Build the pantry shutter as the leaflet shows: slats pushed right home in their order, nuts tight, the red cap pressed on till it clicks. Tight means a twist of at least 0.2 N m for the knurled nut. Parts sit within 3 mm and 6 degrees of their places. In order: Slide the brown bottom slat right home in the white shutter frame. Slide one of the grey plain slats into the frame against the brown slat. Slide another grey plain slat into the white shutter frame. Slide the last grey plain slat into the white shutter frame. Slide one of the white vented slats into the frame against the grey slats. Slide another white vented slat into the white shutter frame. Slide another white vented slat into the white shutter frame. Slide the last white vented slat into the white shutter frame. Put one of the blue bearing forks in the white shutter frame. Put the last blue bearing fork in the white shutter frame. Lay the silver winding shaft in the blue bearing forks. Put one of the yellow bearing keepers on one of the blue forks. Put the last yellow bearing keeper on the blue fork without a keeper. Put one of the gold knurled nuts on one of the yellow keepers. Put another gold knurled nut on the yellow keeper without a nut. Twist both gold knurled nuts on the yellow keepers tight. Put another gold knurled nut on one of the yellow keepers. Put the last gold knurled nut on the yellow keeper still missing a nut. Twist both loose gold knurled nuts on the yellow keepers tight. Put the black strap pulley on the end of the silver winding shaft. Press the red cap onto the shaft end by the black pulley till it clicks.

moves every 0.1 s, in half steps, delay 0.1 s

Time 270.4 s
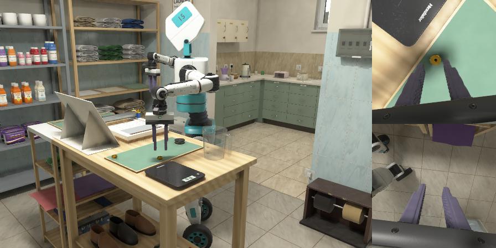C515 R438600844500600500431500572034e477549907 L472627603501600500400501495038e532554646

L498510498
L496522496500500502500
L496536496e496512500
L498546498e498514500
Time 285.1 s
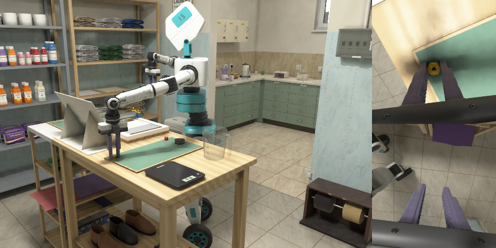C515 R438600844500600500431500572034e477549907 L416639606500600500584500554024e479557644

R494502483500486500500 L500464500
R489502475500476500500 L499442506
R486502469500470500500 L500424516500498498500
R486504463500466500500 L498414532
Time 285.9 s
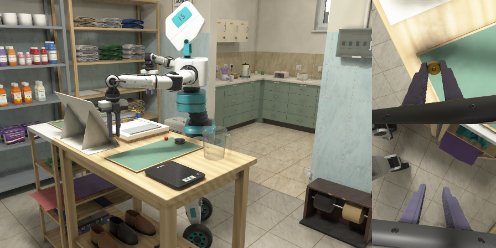C515 R433601832500600500409500542034e464549899 L415613617499600499583501556024e486553642

R483502460498462500500 L483454599
R483504460500462502500 L480464603502496500500
R483504458500462502500 L478470605
R483504458500464500500 L474478606502498500500
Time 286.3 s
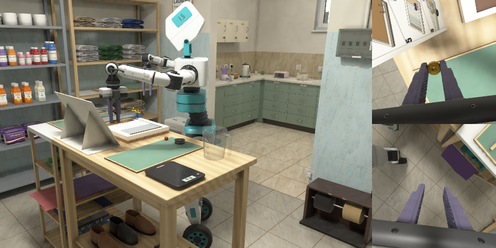C515 R430602824500600500401500514038e457549892 L412602637499600499582501558024e485552643

R483504460498464500500 L472482606e461486513
R483504460498462500500 L468488604502496500500
R483504460500462500500 L466490603
R483504460500464500500 L462496603502498500500
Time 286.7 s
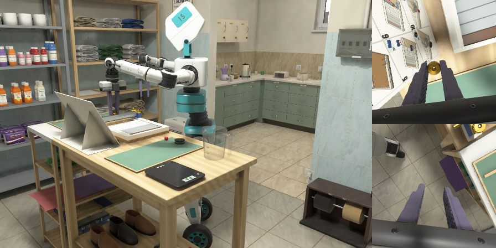C515 R426603814501600500401500485038e450550884 L405598660499600499580501560024e477549645

R483504460500464502500 L458498602502498500500
R483504460498462502500 L455500600500496500500
R483504460498462500500 L453502598
R483504460500462500500 L447506595500498500500e431488550
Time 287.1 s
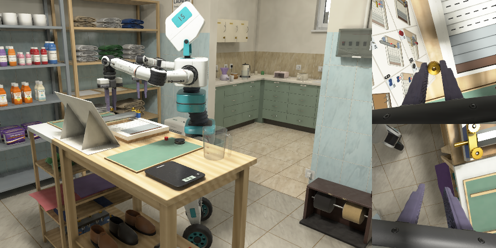C515 R422604806500600500409500458038e445550876 L396597682500600499579501561024e463547652

R483504458500464500500 L442510591502496502500e432488556
R483504458500464500500 L438510590e433490564
R483502460498462502500 L438512588500498502500
R483502460498462502500 L431512585500498502500
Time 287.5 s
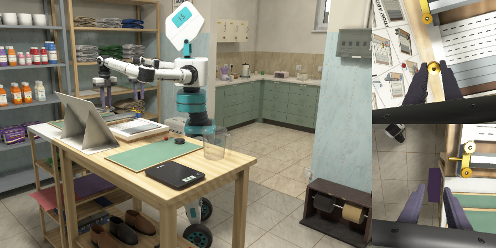C515 R418605795501600500427501431038e440551865 L382600705500600500577500563024e444545669

R483502460500464500500 L431514581500496502500
R485504459500464500500 L432514574
R485504459498462500500 L437514564500498502500
R485504461498464502500 L449510550
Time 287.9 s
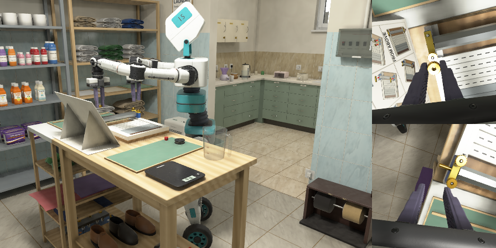C515 R415606786501600500450501414038e437551856 L368603722501600500576500565024e432546690

R486504465500468502500 L462506535
R489502471500476500500 L480504516
R491502479500482500500 L493502505
hold
